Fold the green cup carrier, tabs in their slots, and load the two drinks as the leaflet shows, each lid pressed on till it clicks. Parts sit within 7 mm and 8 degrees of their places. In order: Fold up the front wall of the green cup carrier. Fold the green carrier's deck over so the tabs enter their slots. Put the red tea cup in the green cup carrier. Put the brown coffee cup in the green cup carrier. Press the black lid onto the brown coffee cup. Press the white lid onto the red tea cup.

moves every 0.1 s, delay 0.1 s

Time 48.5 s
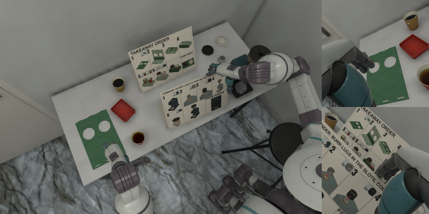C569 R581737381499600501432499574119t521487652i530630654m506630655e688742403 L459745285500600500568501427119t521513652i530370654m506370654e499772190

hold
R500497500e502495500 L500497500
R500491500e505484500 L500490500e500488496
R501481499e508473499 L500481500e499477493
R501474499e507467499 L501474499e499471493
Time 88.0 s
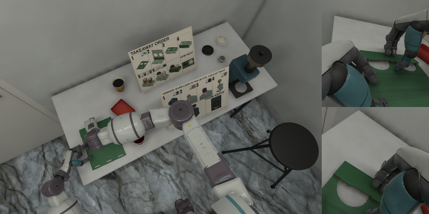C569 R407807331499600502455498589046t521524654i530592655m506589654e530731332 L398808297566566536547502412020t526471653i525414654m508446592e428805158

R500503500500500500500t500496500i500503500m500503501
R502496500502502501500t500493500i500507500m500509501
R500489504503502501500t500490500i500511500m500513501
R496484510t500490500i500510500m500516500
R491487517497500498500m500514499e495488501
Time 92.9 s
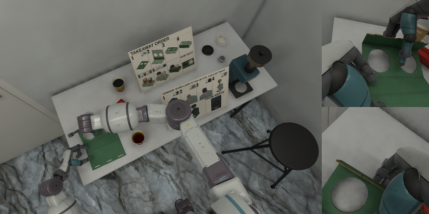C569 R406801334511597478458525587073t521511654i530605655m506605654e526728331 L398804297566567535547500412027t521475653i522409655m509446593e426803158

hold
L502501496t500498500i500503500
L503501491500501500500t500494500i501506500
L503502488t500491500i501510500
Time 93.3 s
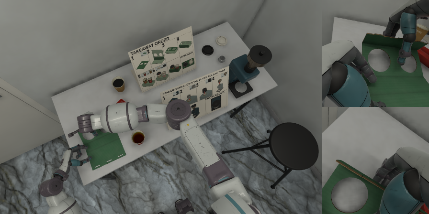C569 R406801334511597478458525587073t521511654i530605655m506605654e526728331 L399804295566567535547500412024t521473653i522412655m509446593e426803157

L503502487500502500500t500489500i501511500
L504502486t500489500i501511500
L504501486t500490500i501506500
L504502488500501499500t500497500i501506500
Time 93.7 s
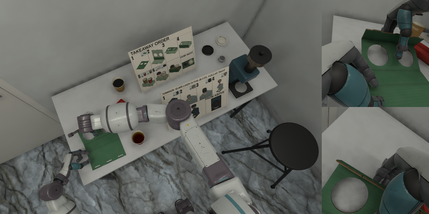C569 R406801334511597478458525587073t521511654i530605655m506605654e526728331 L400804290566567534545500411005t522460653i524424655m509446593e427803152

L503502490t500496500
R500501500 L501501494500501500500t500498499i500505499
L500500498500501500500t501490497i502511496m500500497
Lt500499500i500499500m500500501
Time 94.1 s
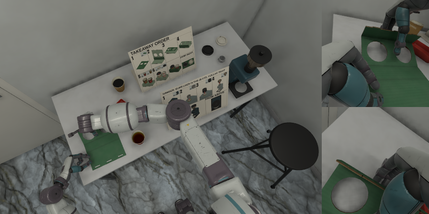C569 R406801334511597478458525587073t521511654i530605655m506605654e526728331 L401805287567567533544500410000t522456652i525431654m509446592e428803149

Li499496501m500500501
hold
L500505499
L500512499
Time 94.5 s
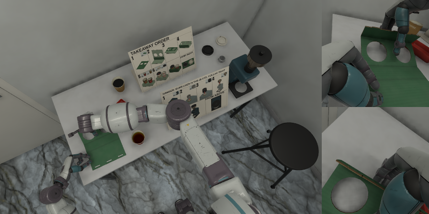C569 R406801334511597478458525587073t521511654i530605655m506605654e526728331 L401805287567567533544500410000t522456653i524427655m509446593e428803149

L500516500
L500513500
L501511500t497500500
L501512500t496500500
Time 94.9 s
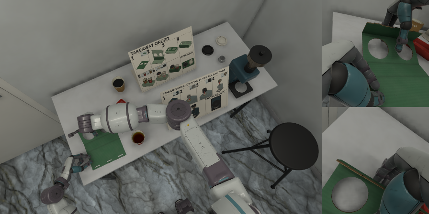C569 R406801334511597478458525587073t521511654i530605655m506605654e526728331 L401808287567566533544501410000t525456653i524428655m509446593e429804149

Lt495500500
Lt494500500
Lt493500500
Lt492500500
Lt491500500
R499500501e500495501 L502512501t490500499
R501494498 L502513501
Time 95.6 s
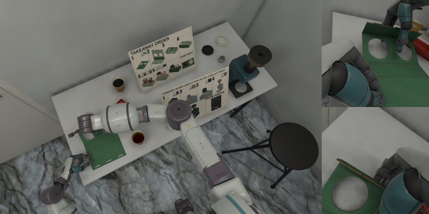C569 R406801334511597478458525587073t521511654i530605655m506605654e526728331 L401808287567566533544501410000t525456653i525427655m509446593e429804149

R502488494 L502514501t489500499
R504484489 Lt488500499
R506484487 Lt487500499
R508485485 Lt486500499i498499500
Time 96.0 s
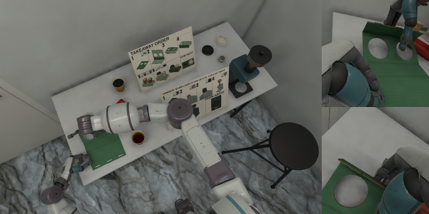C569 R408795330510597478458524587074t521511654i530605655m506605654e528724332 L401808287567566533544501410000t525457653i525428655m509446593e429804149

R509488484 Li498499501
R509493481e506494504 Lt485499499
R509498479 Lt485499499
R509500478 L502514500t484499498
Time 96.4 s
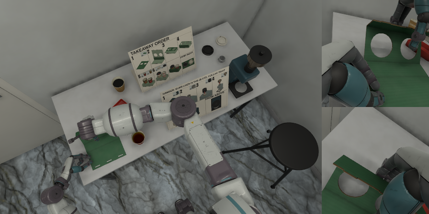C569 R412791323510597478458524587074t521511654i530606655m506606654e531723334 L401808287567566534544501410000t525457653i524429655m509446593e429804149

R510499479 L502513500
R509495480 Lt483499498
R509493480 Lt483499498i499498500
R507493481e501494502 Lt482499498
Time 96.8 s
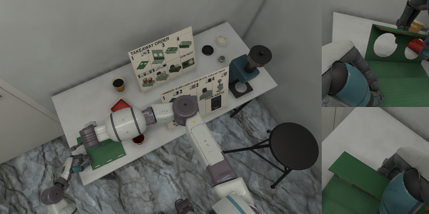C569 R416789314510597478458524587075t521511654i530606654m506606654e533723335 L401808287567566534544501410000t524456653i524428655m509446593e429804149

R506494485i500498500m500498500e502494502
R503497492 Lt481500498i498498500
Li499498500
R499502500i500497500 Lt480500498
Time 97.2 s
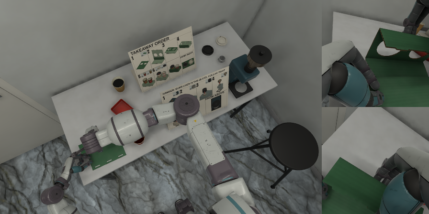C569 R419786309510597478458524587074t521511654i530606654m506606654e534721335 L401808287568566533544500410000t524455653i524427655m509446593e429804149

Rm500498500 Lt480501498
Lt479501498i499499500
hold
R501500495501500500500i499498500 Lt478502498
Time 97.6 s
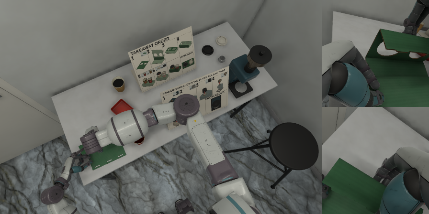C569 R419786309511597478458524587074t521511654i530605654m506606654e534721335 L401808287568566533544500410000t524455653i524427655m509446593e428804149

R504499489502500500500 Lt478502497i499500500
R508500481502500501500 Lt477502497
R511502476503501501500m500498500
R513505472503501501500e500503499 Lt477502497
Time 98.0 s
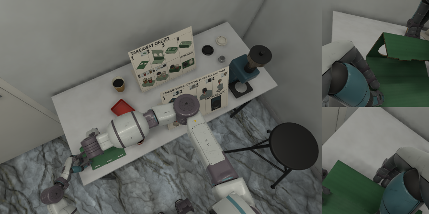C569 R422785303509598481457521588074t521511654i529605654m506606654e534722336 L401808287568566533544500410000t523455653i524427655m509446593e428804149

R512508472503500501500e498503499 Lt476503497i499501500
R511511475503500501500i501500500m499497500e497505498 Li500501500
R509514478502500500500i501501500e496508497
R506512484502500500500 Lt476503497
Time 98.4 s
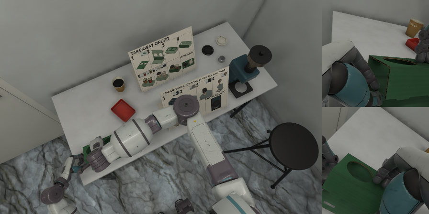C569 R427788292506599486457515589073t521511654i530604655m505605655e534724335 L401808287568566533544500410000t523455653i524427655m509446593e428804149

R504511489i500501500 Lt476503497
R502508494
Rm501498500 Lt476504497
hold
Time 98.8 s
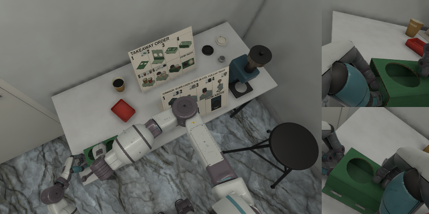C569 R429791288506599488457514589073t521511654i530605655m505604655e533726334 L401808287568566533544500410000t523455653i524427655m509446593e428804149

Rm501499500 Lt476504498
Lt476504498
R498502500 Lt476505498
R499502498500500500500m500501500
R500502497
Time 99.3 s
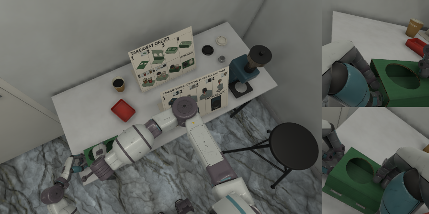C569 R429791288506599488457514589073t521511654i530605654m506604655e533726334 L401808287568566533544500410000t523456653i524427655m509446593e428804149

Lt477505498
L500513500t477506498
hold
Rm500499500
R498502500
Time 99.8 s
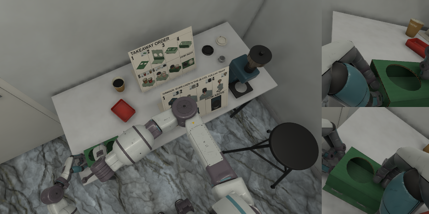C569 R430791287506599488457513589074t521511654i530605655m506606654e533726334 L401807287568566533544500410000t523456653i524427655m509446593e428804149

R499503499500500500500 Lt477506499
R500504498501500500500
R500505498503500501500 Lt478507499
R499507498505500502500 Lt478507498
R499508498505500502500
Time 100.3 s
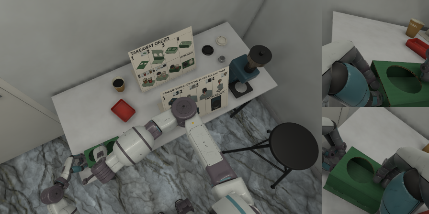C569 R430792286505599491457510590074t521511654i530605654m506606654e532727334 L401807287568566533544500410000t523456654i524427655m509446593e428804149

R499507499504500502500m500499500 Lt478508498
R499506501
R499506501 Lt479508499
R499506502
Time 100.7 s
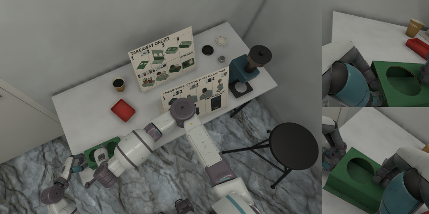C569 R430794286502600496457504590073t521511654i530604654m506605654e532727333 L401807287568566533544500410000t523456653i524427655m509446593e428804149

R498507502i500501500
R498508502i500502500
hold
R498502501499500499500 Lt480509499
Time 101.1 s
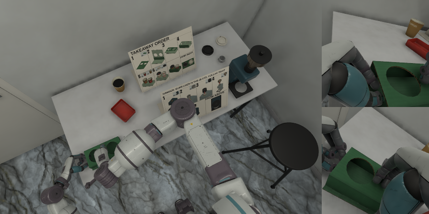C569 R430794286501600497457503590072t521511654i530604654m506604654e531728333 L401807287568566533544500410000t523456653i524427655m509446593e428804149

Rm500502501
R498502502i500503501
Ri500501500 Lt480509499
Rm500502500 Lt480509499
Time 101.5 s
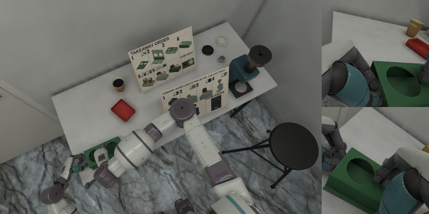C569 R430794286501600497457503590073t521511654i530606655m506604655e531728333 L401808287568566533544500410000t523456653i524427655m509446593e428804149

hold
R499502502499500499500i501500500 L500509500
L501500500t481510499
R499502501499500499500i500499500 L500493500
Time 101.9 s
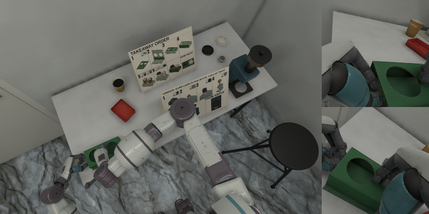C569 R430794286502600496457504590074t521511654i530606654m506605654e532728333 L401807287568566533544499410000t520457653i524427655m509446593e428803150

L499490499
L498492499t492505500
L498495499t502499501
L495496498t513493501
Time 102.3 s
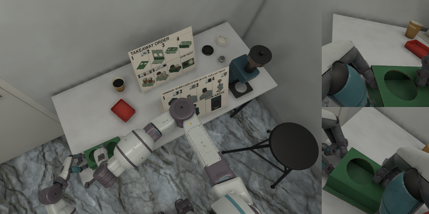C569 R430794286502600496457504590074t521511654i530605654m506605654e531728333 L401804287567567533544500410008t506465653i524427655m509446593e427803149

R500500500i500500501 L490496496t514492501
R500496499 L484495493t511493500
R501490499498500499500 L479494490
R501482498 L476491489
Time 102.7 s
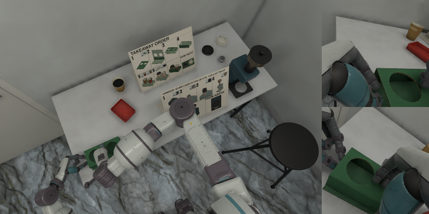C569 R430792286503600495457505590074t521511654i530605655m506606654e531727333 L395802284567567533544500410000t521457654i524427655m509446593e424801148

R501476499498500499500i500500499m500499500e500487503 L477488489
R500474499e499485503 L482488492
R499476501498500499500e499486502 L487491494
R499483501 L493495497
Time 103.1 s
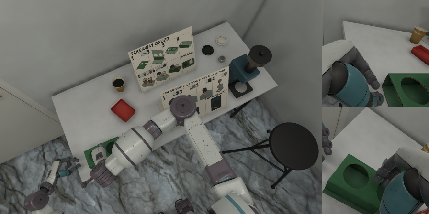C569 R430782285504600493457508590074t521511654i530605654m506605655e531722334 L387797281567567533544500410000t521456653i524427655m509446593e419797147

L497498499
hold
hold
R500500500
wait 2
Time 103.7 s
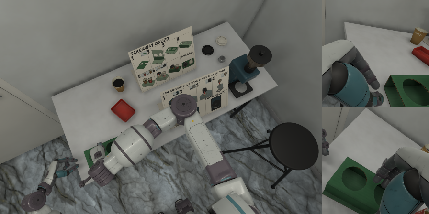C569 R430780285504600492457509590074t521511654i530605654m506605655e531721335 L387796280567567533544500410000t521456653i524427655m509446593e419797147

R501500500
R502499499
hold
hold
hold
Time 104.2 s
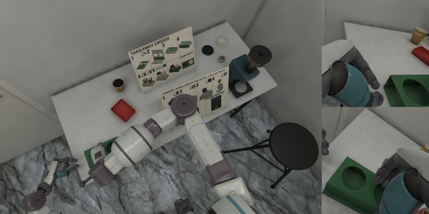C569 R430779285504600492457509590074t521511654i530605654m506605655e532720335 L387796280567567533544500410000t521456653i524427655m509446593e419797147

R505499504500501500500t500496499i500504500m500504500
R511498509501502500500t500492499i500507500m500508500
R518496514501503500500t500489500i500510500m500510500
R524495518501503500500t500489500i500511500m500511500e524495509
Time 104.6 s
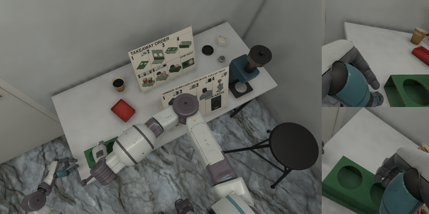C569 R434778288504600493459508591088t521504653i530612654m506612655e536720336 L387796280567567533544500410000t521456653i524427655m509446593e419797147

R530494523501505500500t500492500i500508500m500508500e533493512
R535493527501506500500e539493512
R538492529501506500500e543494511
R539492530502506500500e544493510
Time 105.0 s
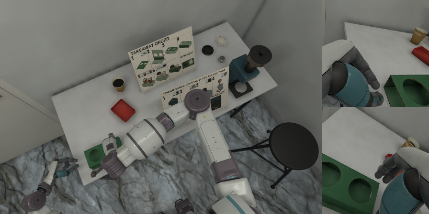C569 R447776299502600494466506594104t521496653i530620654m506620655e551718341 L387796280567567533544500410000t521456653i524427655m509446593e419797147

R539492531502506500500e546492509
R539492531502506500500e547492507
R538493529501506500500e545494504
R536496527501506500500e543495502
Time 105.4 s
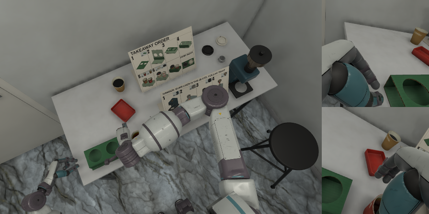C569 R463772312501600497474503596104t521496653i530620654m506620655e570715344 L387796280567567533544500410000t521456653i524427655m509446593e419797147

R531501523501505500500e536497500
R524507518502504500500
R514512511
R506513505
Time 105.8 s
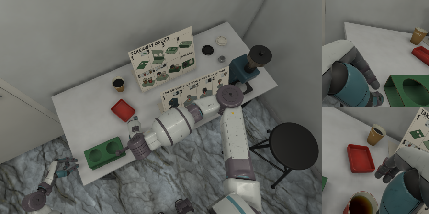C569 R473774319500600499479501598104t521496653i530620654m506620655e582715344 L387796280567567533544500410000t521456653i524427655m509446593e419797147

R502509502
hold
hold
hold
R499507500t500504500i500496500m500497500
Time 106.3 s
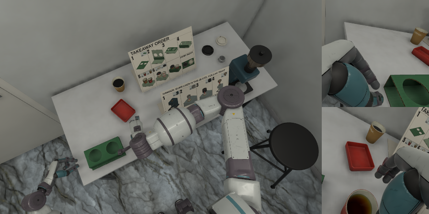C569 R474777320501600499479501598104t521496653i530620654m506620655e583716344 L387796280567567533544500410000t521456653i524427655m509446593e419797147

R499514500t500505501i500497501m500499500
R500523499t501514501i500491501m500495500e499510499
R500527499t500501500i500498500m500498500e499511498
R500528500t500504500i500498500m500498500e500513498
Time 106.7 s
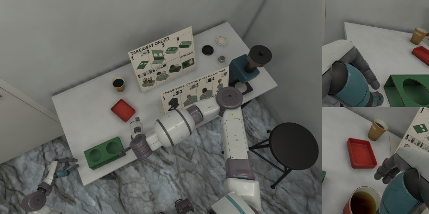C569 R474785320501600499479501598088t522505654i530613655m506616655e582720344 L387796280567567533544500410000t521456653i524427655m509446593e419797147

R500525500t500495499i500503499e499513497
R500521500e500511498
R500514500
R500508499
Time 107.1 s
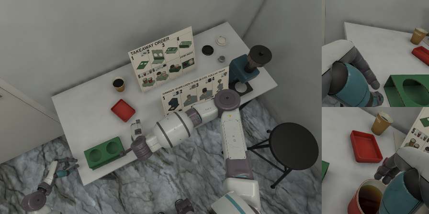C569 R473793320501600499479501598094t521501653i530615654m506616655e582724343 L387796280567567533544500410000t521456653i524427655m509446593e419797147

hold
hold
hold
R499500500t500505500i500495500m500497500
Rt500508500i500492500m500493500
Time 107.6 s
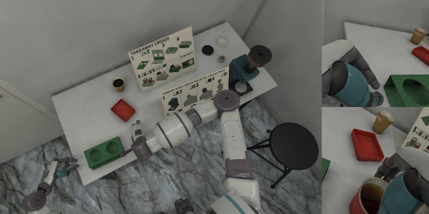C569 R473794319501600499479501598093t521501653i530615654m506616655e582725343 L387796280567567533544500410000t521456653i524427655m509446593e419797147

R499500500t500511500i500489500m500490500
Rt500511500i500489500m500489500
Rt500500501i500489500m500489500
Rt500497500i500489500m500489500
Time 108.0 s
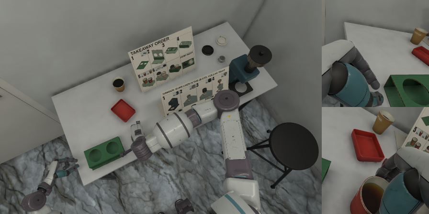C569 R473794319501600499479501598071t522512653i530603654m506605655e582725343 L387796280567567533544500410000t521456653i524427655m509446593e419797147

Ri500501500m500489500
Rt500503500i500501500m500501500
Rt500510500i500499500m500503499
R500499499t500514500i500493500m500502499
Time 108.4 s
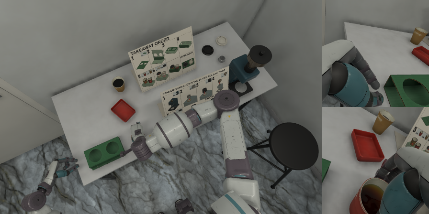C569 R473794319501600499479501598069t521510653i530600654m506599655e582725343 L387796280567567533544500410000t521456653i524427655m509446593e419797147

R500495500i500493500m500498500
R500489500t501512499i500489499m500495499
R500481500m500494499
R500475500t501512499i500489499e500485503
